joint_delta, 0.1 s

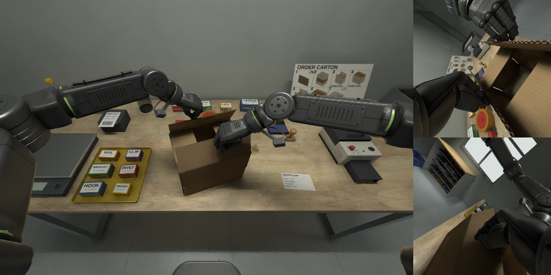R joints 94 49 -103 111 126 -41 -59, 436 -51 1136, 6 23 -97, -17 96 22, 0, tips 11 43 102, 18 39 104, 3 42 105, -9 38 100, -15 38 89. L joints 90 35 -94 89 102 -46 -36, 574 45 1142, 21 -2 -98, -15 99 -5, 0, tips 10 -42 101, 17 -32 101, 2 -41 105, -11 -41 102, -23 -74 92. Torso joints 873. Base. Head 0 49. Camera 132 -1 1541, 66 0 -75, 0 -100 0

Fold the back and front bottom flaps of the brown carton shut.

R489476502459514493474500t506523486i499486493m501491495r499505502l493506503 L496504491522486511522500t507478487i499507496m502508495r500499500l501500500 T501 B500500500 E500500
